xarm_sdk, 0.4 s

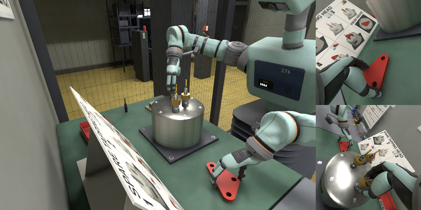R 518 -150 187, -1 -1 -100, 73 69 -2, 23, tips 13 21 104, 19 57 105, 4 57 105. L 527 160 17, -1 -3 -100, -94 34 0, 64, tips 13 -3 105, 18 -79 105, 2 -79 106. Base. Camera 848 386 429, -39 -81 -44, -89 45 -3
right.set_servo_cartesian([517.5, -150.0, 187.0, -179.1, 0.1, 133.3])
right.set_gripper_position(246)
right.move_thumb(12.7, 20.8, 104.2)
right.move_index(18.5, 56.6, 104.9)
right.move_middle(3.5, 56.8, 105.5)
left.set_servo_cartesian([526.6, 160.2, 16.5, -179.9, -1.7, -110.1])
left.set_gripper_position(670)
left.move_thumb(13.3, -3.1, 104.9)
left.move_index(17.5, -79.2, 105.5)
left.move_middle(2.3, -79.4, 105.7)
base.move(0.0, 0.0, 0.0)

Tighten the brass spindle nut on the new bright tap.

right.set_servo_cartesian([516.7, -149.7, 186.3, -179.1, 0.3, 77.9])
right.set_gripper_position(88)
right.move_thumb(14.0, 35.3, 100.5)
right.move_index(17.7, 46.8, 102.1)
right.move_middle(3.7, 49.5, 103.3)
left.set_servo_cartesian([526.7, 160.0, 17.0, -179.8, -1.8, -110.1])
left.set_gripper_position(511)
left.move_thumb(14.6, -35.9, 100.0)
left.move_index(17.1, -57.2, 104.5)
left.move_middle(2.3, -68.3, 105.3)
base.move(-0.2, -0.2, 0.0)
